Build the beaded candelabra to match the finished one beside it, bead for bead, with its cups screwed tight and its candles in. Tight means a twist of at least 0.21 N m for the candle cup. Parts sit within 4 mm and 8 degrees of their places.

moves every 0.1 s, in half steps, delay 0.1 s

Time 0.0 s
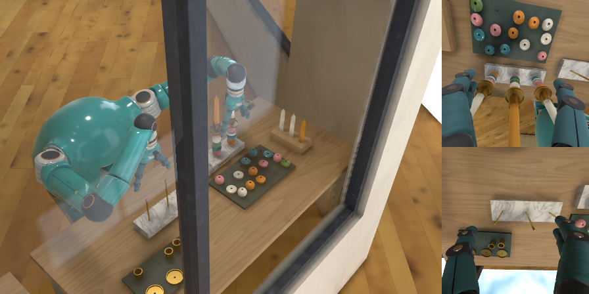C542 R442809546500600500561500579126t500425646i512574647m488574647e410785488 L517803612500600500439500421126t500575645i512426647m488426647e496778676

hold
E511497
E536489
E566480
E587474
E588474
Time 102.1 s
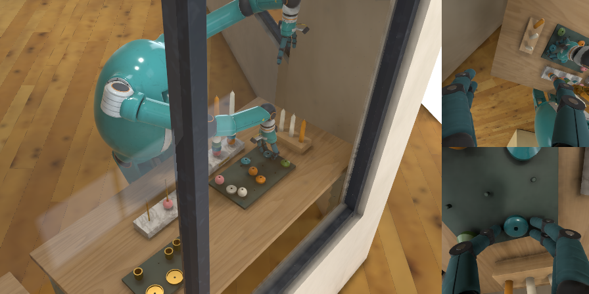C542 R555855628510599507444500583049t500467646i512532647m488532646e489782583 L570765684500600500456500410126t500575645i512426647m488426647e531740738

R500500500t500505500
Rt500505500i500494500m500495500
Rt500505500i500494500m500495500
Rt500505500i500498500
Rt500500499i500500499m500495500
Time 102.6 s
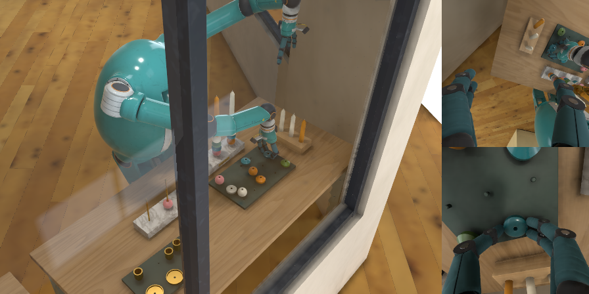C542 R555855628510599507444500583036t500473646i512526647m488525646e489782583 L570765684500600500456500410126t500575645i512426647m488426647e531740738

Rt500500499m500499500
Rt500505499i500494499m500498500
Rt500509498i500492499m500496499
Rt500507499i500494499m500497499
R500498500t500508498i500493498m500496498
R500494500m500496499
R500486500
R500476500
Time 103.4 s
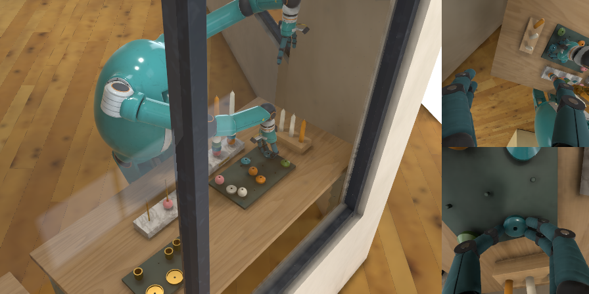C542 R555855628510599507444500583033t500474646i512525647m488523646e489782582 L570765684500600500456500410126t500575645i512426647m488426647e531740738

R500468500
R500460500
R497456497500498500500
R491458489e501472473
R482464477500496500500
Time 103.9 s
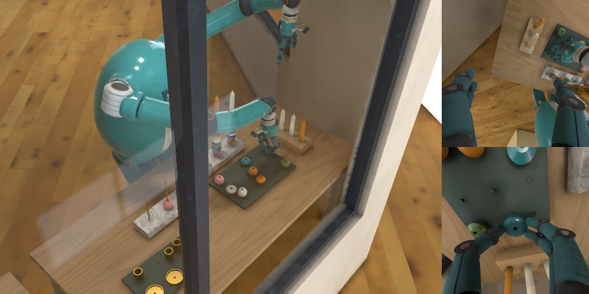C542 R554846628510599507444500583033t500474646i512525647m488523646e489777579 L570765684500600500456500410126t500575645i512426647m488426647e531740738

R474468464500494500500
R465472454500494500500
R458474448501492503500
R455474445501490503500
R454474442500490500500t500509498m500496499
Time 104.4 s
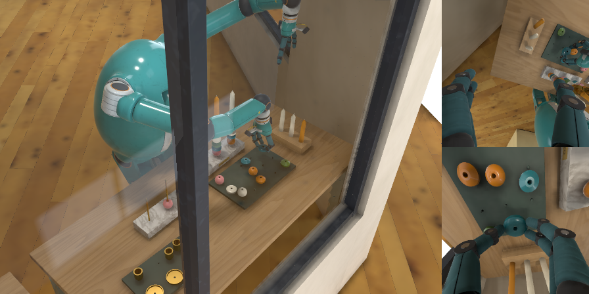C542 R546837618510599508439500580033t500474646i512525647m488523646e486772563 L570765684500600500456500410126t500575645i512426647m488426647e531740738

R452476442500490500500i500492498m500495498e464480431
R453476444499490502500t500510497
R455474445499490502500i500491498
R456476443499490502500m500496499
R457476441500492500500
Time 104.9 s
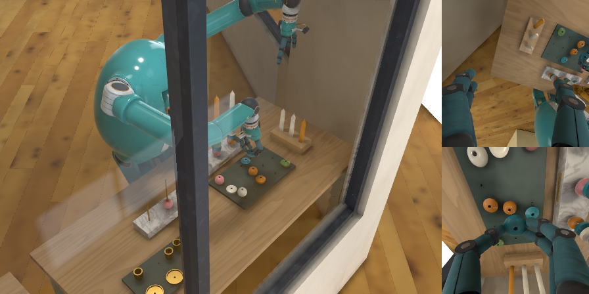C542 R533830602509599508432500573032t500475645i512525647m488521645e475768544 L570765684500600500456500410126t500575645i512426647m488426647e531740738

R452476442502492501500
R451476444501490503500
R453476444499490502500
R453476444499490502500
R452474442500490500500e441474457
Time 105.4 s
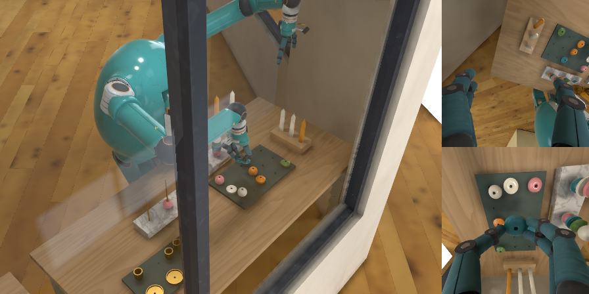C542 R521823586509599509426500567031t500475645i512526647m488521645e461764530 L570765684500600500456500410126t500575645i512426647m488426647e531740738

R452472442500490500500
R451474444499490502500
R449478451499490502500
R444480460500490500500
R437482466500488500500
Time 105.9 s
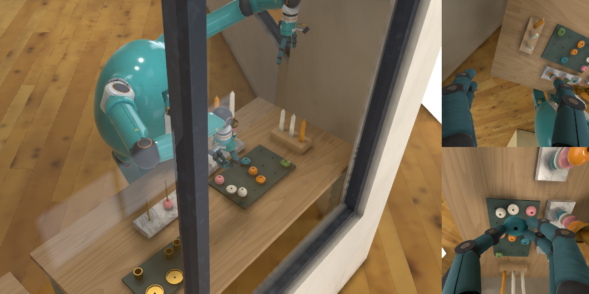C542 R507816571508599510420500560031t500475645i512526647m488521645e444758519 L570765684500600500456500410126t500575645i512426647m488426647e531740738

R434482471499488502500
R431482473499488502500
R431484473500488500500
R429486474500486500500
R426486475501486503500i500489497m500498500
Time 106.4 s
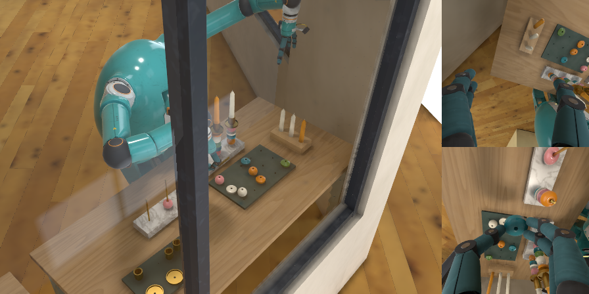C542 R488811563507599510413501550031t500475645i512526647m488521645e423752514 L570765684500600500456500410126t500575645i512426647m488426647e531740738

R427486473501488503500
R427486471500488500500
R427486471500488500500
R431484473500486500500
R435486474499488502500
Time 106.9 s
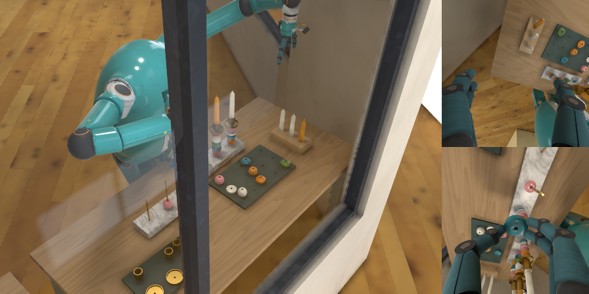C542 R468807555505599511408501539031t500475645i512526647m488521646e398743515 L570765684500600500456500410126t500575645i512426647m488426647e531740738

R444492479499490502500
R458502486500492500500
R473508491500494500500
R485512495
R494512498
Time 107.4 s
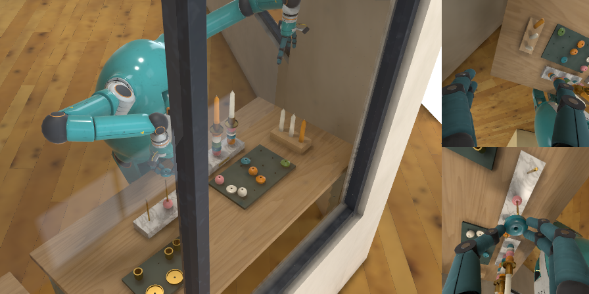C542 R454806550504599512405501530031t500475645i512526647m488521646e381735523 L570765684500600500456500410126t500575645i512426647m488426647e531740738

hold
R500502500
hold
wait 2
R502502501502500501500
R503504499506500500500
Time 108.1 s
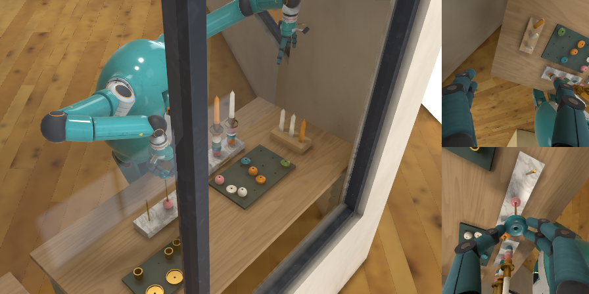C542 R454808550504599512405500530031t500475645i512526647m488521646e381735523 L570765684500600500456500410126t500575645i512426647m488426647e531740738

R501508498511500499500
R498512499513500500500
R500514500513500500500
R501512498513500500500
R501508498511500499500
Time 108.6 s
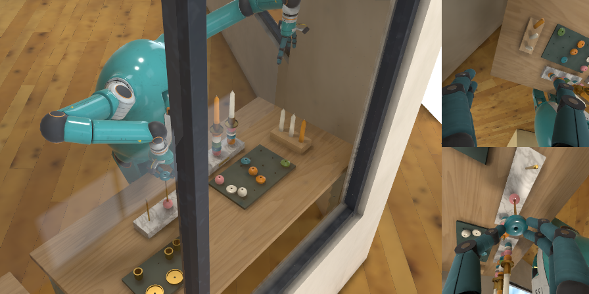C542 R454811550504598521405498530031t500475645i512526647m488521646e381735523 L570765684500600500456500410126t500575645i512426647m488426647e531740738

R500506500506500500500
hold
R500500500
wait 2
R500502500
hold
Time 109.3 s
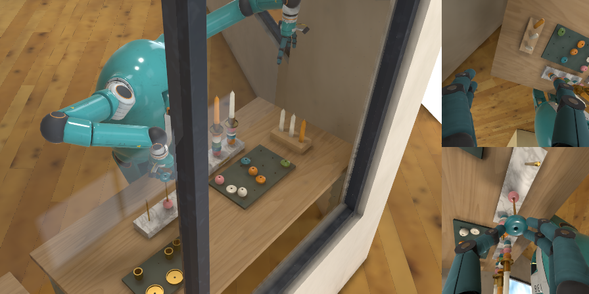C542 R454812550504597526405496530031t500475645i512526647m488521646e381735523 L570765684500600500456500410126t500575645i512426647m488426647e531740738

R499504502
R499504502
hold
hold
Ri500491498m500497499
R500504500
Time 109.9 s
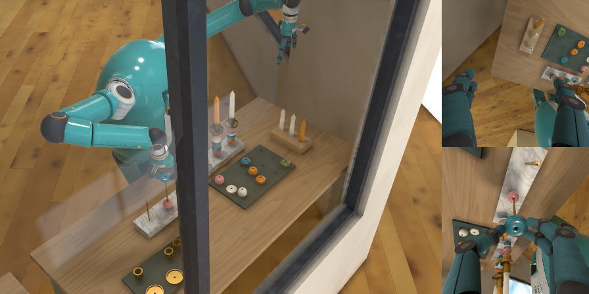C542 R454813550504597526405496530031t500475645i512526647m488521646e381736523 L570765684500600500456500410126t500575645i512426647m488426647e531740738

R500510500
R500512500
R500510500
R500510500
R500510500
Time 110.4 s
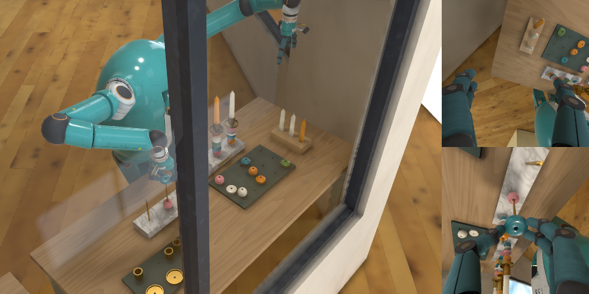C542 R454815550504597526405496530031t500475645i512526647m488521645e381736522 L570765684500600500456500410126t500575645i512426647m488426647e531740738

R500512500
R500512500
R500510500
R500510500
R500510500
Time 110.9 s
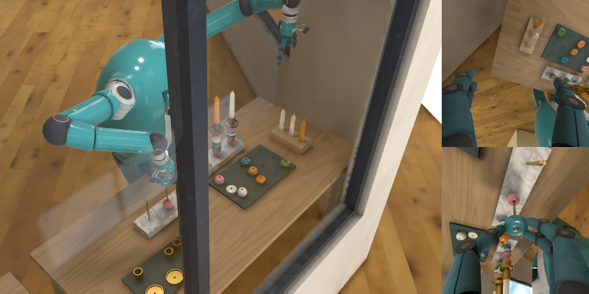C542 R454818550504597526405496530031t500475645i512526647m488521645e382737522 L570765684500600500456500410126t500575645i512426647m488426647e531740738

R500510500
R500512500
R500512500
R500510500
R500510500
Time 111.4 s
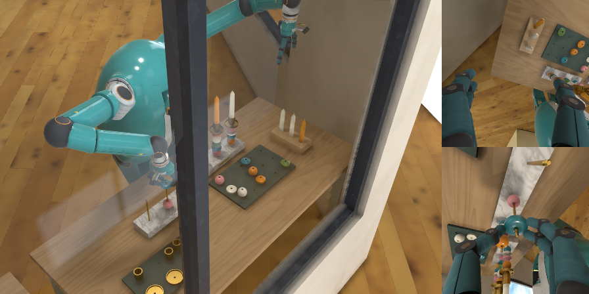C542 R454822550504596526405496530031t500475645i512526647m488521645e383738521 L570765684500600500456500410126t500575645i512426647m488426647e531740738

R500510500
R500510500
R500510500
R500512500
R500512500
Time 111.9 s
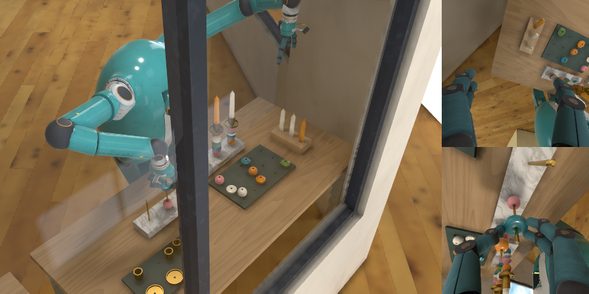C542 R454824550504597526405496530031t500475645i512526647m488521645e384739520 L570765684500600500456500410126t500575645i512426647m488426647e531740738

R500510500
R500510500
R500512500
R500510500
R500510500
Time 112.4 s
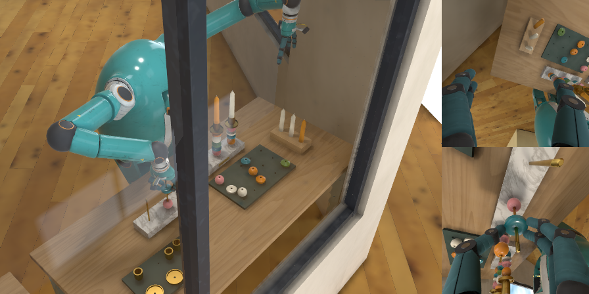C542 R454828550504597526405496530031t500475645i512526647m488521645e385741519 L570765684500600500456500410126t500575645i512426647m488426647e531740738

R500510500
R500510500
R500512500
R500512500
R500510500
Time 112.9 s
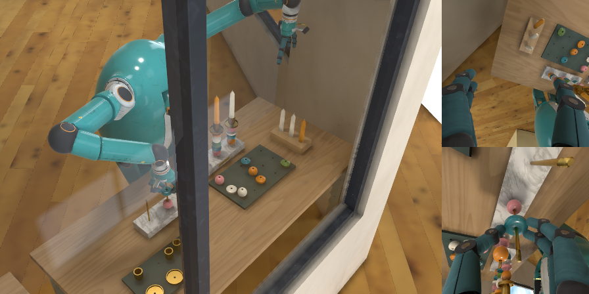C542 R454831551504597526405496530031t500475645i512526647m488521645e386742519 L570765684500600500456500410126t500575645i512426647m488426647e531740738

R500510500
R500510500
R500510500
R500512500
R500512500
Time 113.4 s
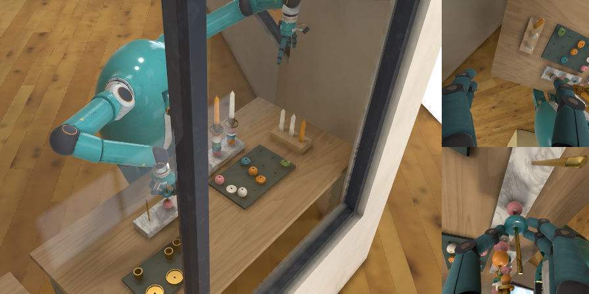C542 R454834550504597526405496530031t500475645i512526647m488521645e387744518 L570765684500600500456500410126t500575645i512426647m488426647e531740738

R500510500
R500510500
R500510500
R500510500
R500512500
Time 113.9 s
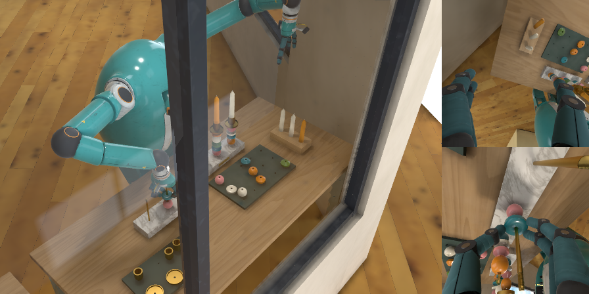C542 R454837550504597526405496530031t500475645i512526647m488521645e388745517 L570765684500600500456500410126t500575645i512426647m488426647e531740738

R500512500
R500510500
R500510500
hold
hold
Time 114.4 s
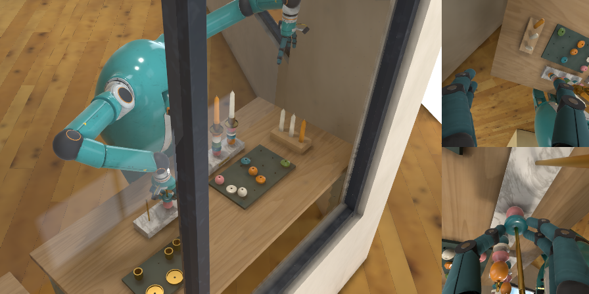C542 R454840551504597526405496530031t500475645i512526647m488521645e389747517 L570765684500600500456500410126t500575645i512426647m488426647e531740738

hold
Rt500504499i500495499m500498500
Rt500500501i500499500m500499500
Rt500498500i500502500m500502500
Rt500497500i500503500m500503500
R500500500t500495500i500504500m500505500
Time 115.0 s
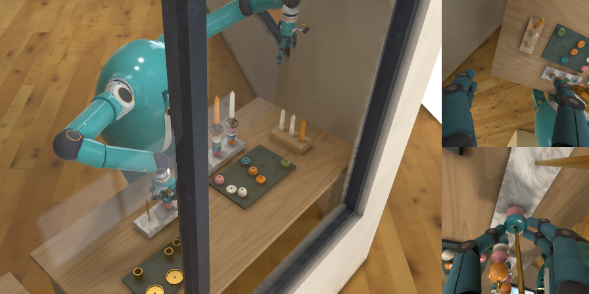C542 R454840550504597526405496530032t500474646i512527647m488521646e389747517 L570765684500600500456500410126t500575645i512426647m488426647e531740738

Rt500494500i500506500m500509501
Rt500495500i500504500
Rm500507501
Rt500498500i500501499
Ri500500499
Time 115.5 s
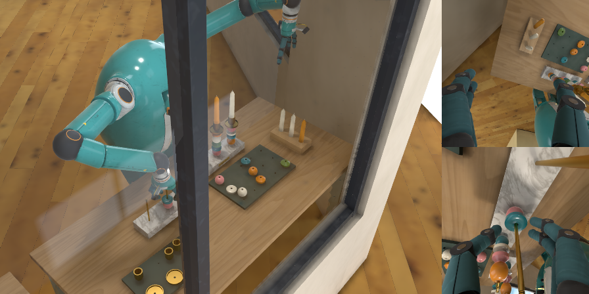C542 R454840550504597526405496530046t500468645i512532647m488530647e389747517 L570765684500600500456500410126t500575645i512426647m488426647e531740738

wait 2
R500492500
R500482500
R500466500
R498454499
R498442499
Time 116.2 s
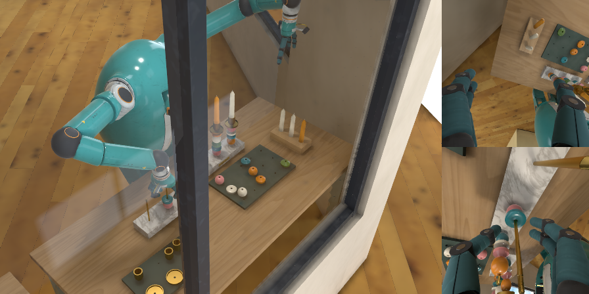C542 R454836550504597526405496530048t500467645i512532646m488532647e387745518 L570765684500600500456500410126t500575645i512426647m488426647e531740738

R500434500
R500430500
R501430503
R509440505502502501500
R519452506502506501500
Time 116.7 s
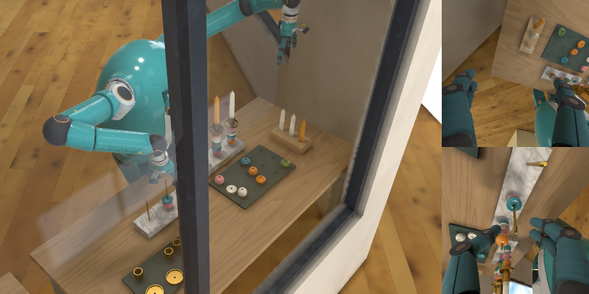C542 R454818550504597526405496530048t500467645i512532646m488532647e382737522 L570765684500600500456500410126t500575645i512426647m488426647e531740738

R536470512500510500500
R553488518501514498500
R565502520501516498500
R571508522501518498500
R574512525501520498500
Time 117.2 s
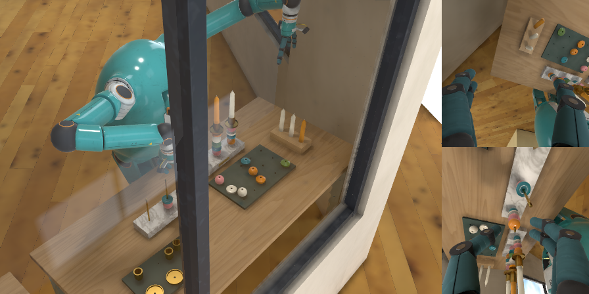C542 R465811554507596526408496539048t500467645i512532646m488532647e390742518 L570765684500600500456500410126t500575645i512426647m488426647e531740738

R576512526501520498500e580538481
R574510525501520498500
R574510525499520497500
R574506525499520497500
R572510524500520500500
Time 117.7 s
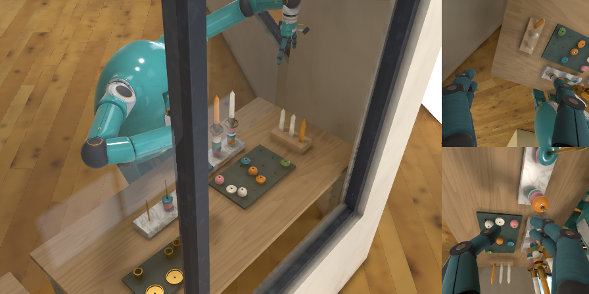C542 R486814561513596524417497556048t500467645i512532646m488532647e412752513 L570765684500600500456500410126t500575645i512426647m488426647e531740738

R572510524501520498500
R573510527499520497500
R570510530499520497500e570516517
R569510532501518498500
R568512538501514498500
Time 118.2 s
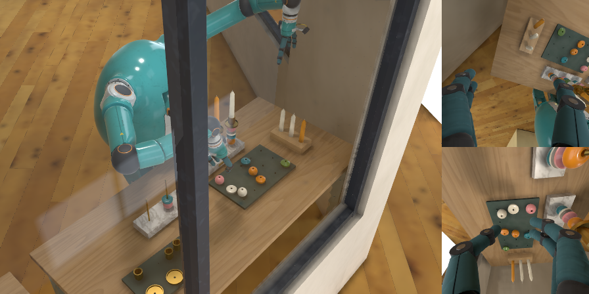C542 R506817568518596521429498571048t500467645i512532646m488532647e433759515 L570765684500600500456500410126t500575645i512426647m488426647e531740738

R564520543500512500500
R566516543499512497500
R563518544499512497500
R562518546501510498500
R562518546501510498500
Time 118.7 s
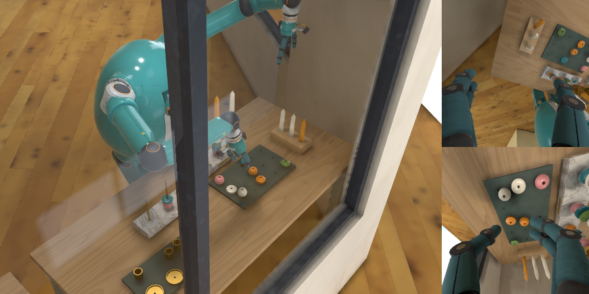C542 R524821579521596518439498579048t500467645i512532646m488532647e452765524 L570765684500600500456500410126t500575645i512426647m488426647e531740738

R561518546501512498500e559508545
R562518546499510497500
R562518546499510497500
R562518546501510498500
R561516546501512498500
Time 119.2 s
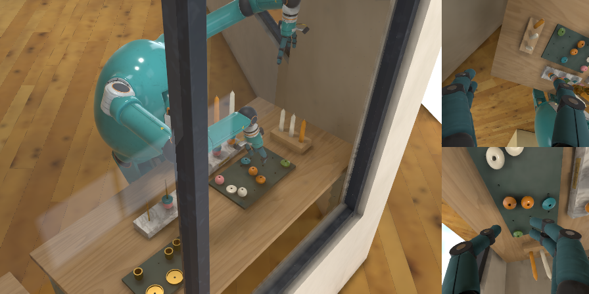C542 R542826592523596516447499585048t500467645i512532646m488532647e469768537 L570765684500600500456500410126t500575645i512426647m488426647e531740738

R561516546499512497500
R562516546499510497500
R563518544501510498500
R563520544501510498500
R562520542501510498500
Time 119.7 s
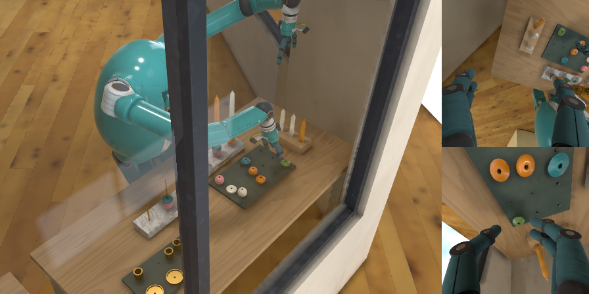C542 R559831605525596514456499590048t500467645i512532646m488532647e482771555 L570765684500600500456500410126t500575645i512426647m488426647e531740738

R552524534499508497500
R540530526499506497500
R526536517501504498500
R513540506
R504540499
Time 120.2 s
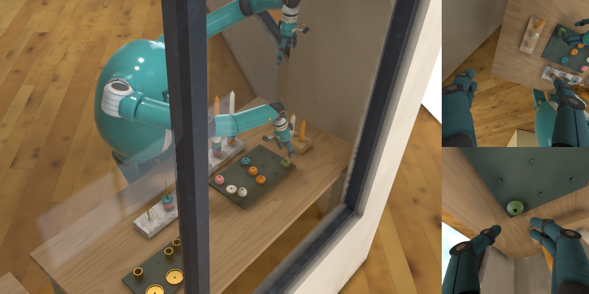C542 R571838613527596512462499592048t500467645i512532646m488532647e489775574 L570765684500600500456500410126t500575645i512426647m488426647e531740738

R500536500
R499526502
R500516500
hold
R500502500
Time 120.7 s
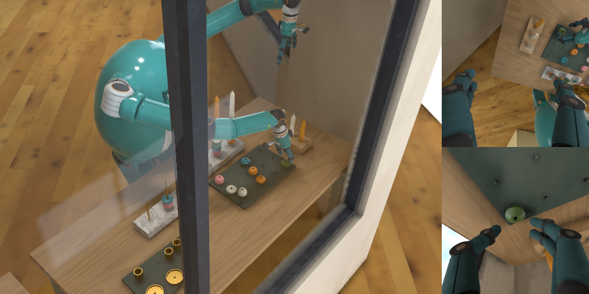C542 R572847613527595512462499592048t500467645i512532646m488532647e488780577 L570765684500600500456500410126t500575645i512426647m488426647e531740738

hold
hold
R498504499
R498510499
R499518497
R498524499497502501500
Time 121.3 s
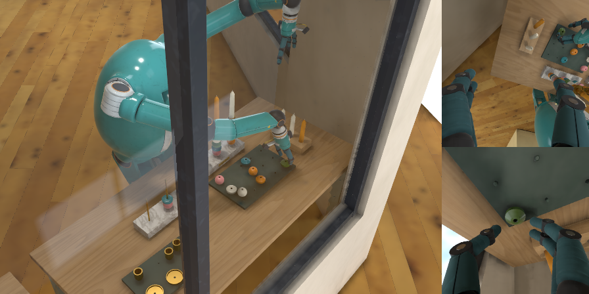C542 R572848613527595512462499592048t500467645i512532646m488532647e488780577 L570765684500600500456500410126t500575645i512426647m488426647e531740738

R496526499e499504508
R496524501
R498518499
R499514502
R500506500
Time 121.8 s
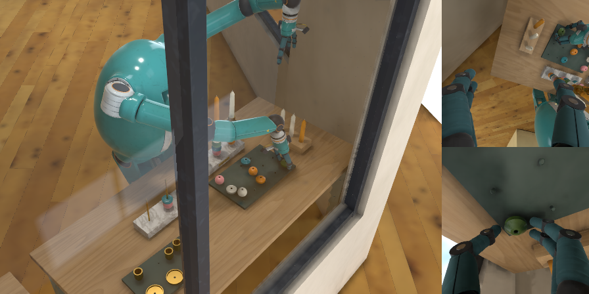C542 R571854613527596511463500593048t500467645i512532646m488532647e488782578 L570765684500600500456500410126t500575645i512426647m488426647e531740738

hold
hold
Rt500504500i500496500m500496500
Rt500505500i500495500m500495500
Rt500505500m500495500
Rt500505500i500495500m500495500
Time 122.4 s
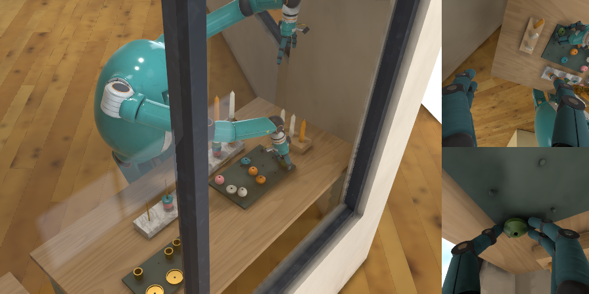C542 R571855613527596511463500593041t500471645i512529646m488528647e488783579 L570765684500600500456500410126t500575645i512426647m488426647e531740738

Rt500505500i500495500m500495500
Rt500505500m500495500
Rt500499500i500495500m500499500
Rt500502499i500499500m500498499
Rt500505498i500497499m500496498
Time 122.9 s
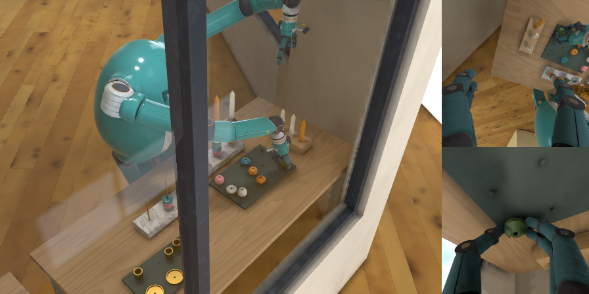C542 R571855613527596511463500593034t500473646i512524647m488525647e488783579 L570765684500600500456500410126t500575645i512426647m488426647e531740738

Rt500510497i500496498m500494498
Rt500511497i500495498m500493498
Rt500510498
Rt500509498
Ri500494499
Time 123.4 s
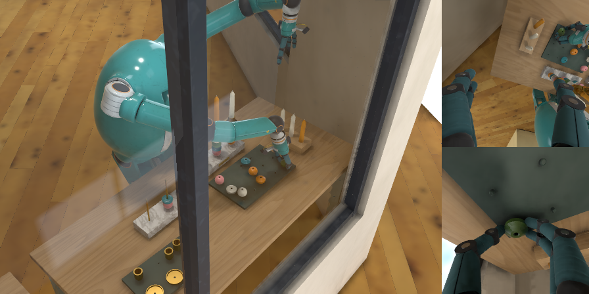C542 R571855613527596511463500593032t500475645i512524646m488525646e488783579 L570765684500600500456500410126t500575645i512426647m488426647e531740738

hold
hold
R500496500
R500490500
R500480500
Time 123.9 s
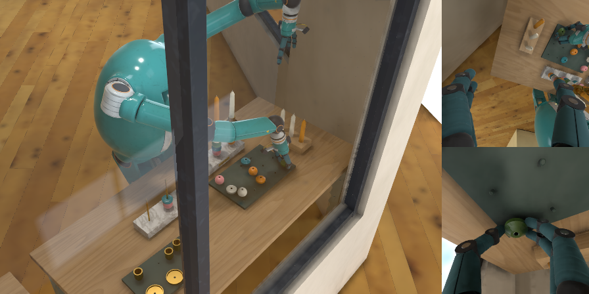C542 R571854613527596511463500593032t500475645i512524646m488525646e488783579 L570765684500600500456500410126t500575645i512426647m488426647e531740738

R500470500
R500462500
R500458500
R491460495500498500500
R481462487500496500500
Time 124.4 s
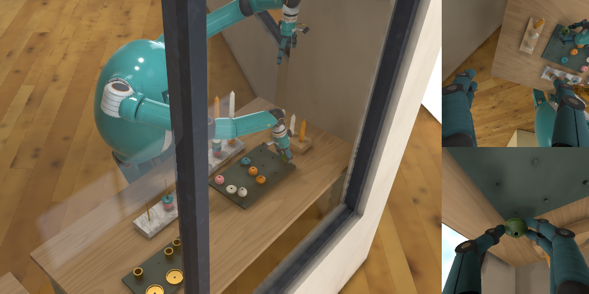C542 R571845613527596511462500593032t500475645i512524646m488525646e488779575 L570765684500600500456500410126t500575645i512426647m488426647e531740738

R468464475500492500500
R456468466500490500500
R446474461501490503500
R440476459501488503500e463482422
R438476458500486500500
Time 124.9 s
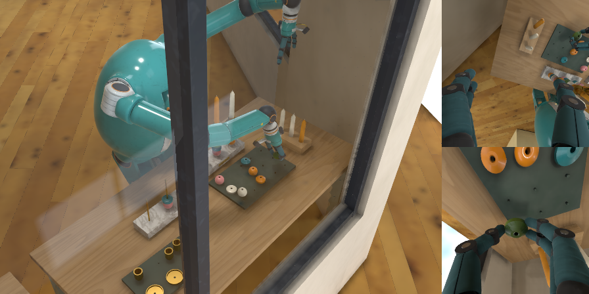C542 R559836605526596513455500589032t500475645i512524646m488525646e483775558 L570765684500600500456500410126t500575645i512426647m488426647e531740738

R438474458500486500500
R438476458501488503500
R438476458501488503500
R438476458500486500500
R440476459500486500500
